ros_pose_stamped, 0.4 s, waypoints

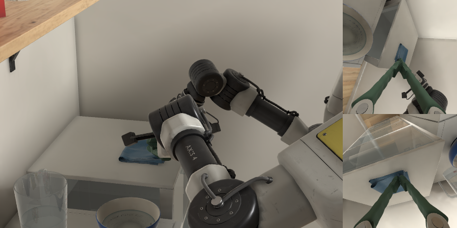R 631 -258 908, 49 -1 -87, 14 99 7, 0. L 607 -90 1008, 39 -73 -56, 16 -55 82, 0. Camera 351 1103 1582, 17 -91 -38, -98 -18 1
right_pose: {position: {x: 0.6310, y: -0.2579, z: 0.9077}, orientation: {x: 0.079, y: 0.965, z: 0.017, w: 0.250}}
right_gripper: {position: 0.0002}
left_pose: {position: {x: 0.6071, y: -0.0900, z: 1.0077}, orientation: {x: 0.868, y: 0.164, z: 0.140, w: 0.448}}
left_gripper: {position: 0.0000}

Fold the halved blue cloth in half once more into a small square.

right_pose: {position: {x: 0.6342, y: -0.2515, z: 0.9131}, orientation: {x: 0.073, y: 0.966, z: -0.008, w: 0.247}}
left_pose: {position: {x: 0.6071, y: -0.0899, z: 1.0077}, orientation: {x: 0.868, y: 0.164, z: 0.140, w: 0.448}}
